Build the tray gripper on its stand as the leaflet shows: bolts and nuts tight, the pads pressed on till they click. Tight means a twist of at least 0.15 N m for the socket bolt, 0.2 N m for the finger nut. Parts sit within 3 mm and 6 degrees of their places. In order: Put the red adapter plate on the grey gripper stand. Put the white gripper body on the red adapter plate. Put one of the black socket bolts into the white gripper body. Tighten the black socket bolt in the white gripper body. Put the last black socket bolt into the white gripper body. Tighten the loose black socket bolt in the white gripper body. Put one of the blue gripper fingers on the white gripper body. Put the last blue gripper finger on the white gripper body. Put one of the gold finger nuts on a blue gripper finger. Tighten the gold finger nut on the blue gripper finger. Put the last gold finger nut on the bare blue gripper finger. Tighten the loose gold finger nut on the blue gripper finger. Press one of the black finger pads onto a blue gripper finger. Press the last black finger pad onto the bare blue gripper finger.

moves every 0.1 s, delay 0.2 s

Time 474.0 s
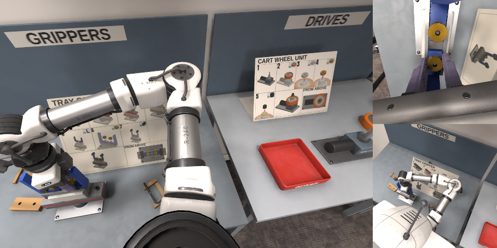C547 R416621303500600501469500595025e499557336

R501500499500538500500
R501500499500538500500
R501500499500537500500
R501500499500536500500
R501500499500525500500
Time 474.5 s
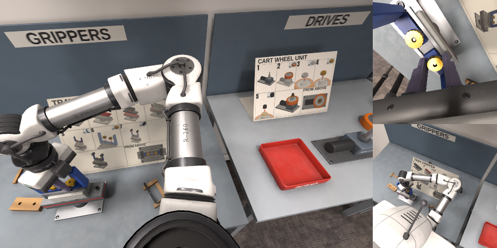C547 R416621303500600500544500590025e499552335

R501500499500511500500
hold
hold
R501500499500499500514
R501500499500499500505
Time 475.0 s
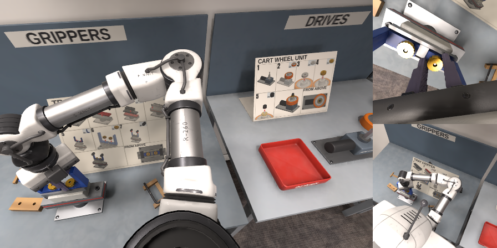C547 R416621303500600501563500577025e500550334

hold
hold
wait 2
R500500500500499500500
R500500500500485500500
R500500500500467500500
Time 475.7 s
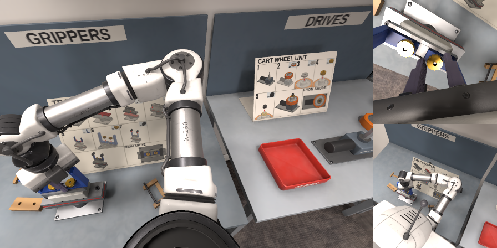C547 R416621303500600501563500578030e500550334

R499500500500457500500
R499499500500455499500
R500499500500454499500e499513503
R500500499500454500500
R500500500500454500500
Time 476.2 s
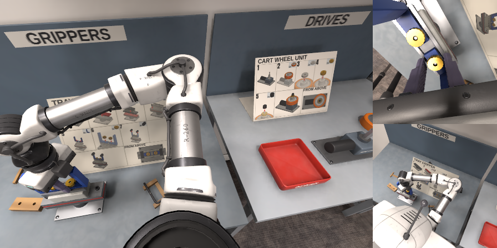C547 R416621303500600501495499600030e499555336

R500499500500455500500
R500500500500455500500
R500501500500456500492
R500500500500469500500
R500500500
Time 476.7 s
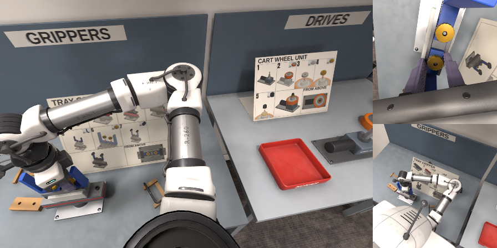C547 R416621302500600501428499569030e500560337

hold
hold
R500500500500512499500
R500500500499528499500
R500500500500536500500
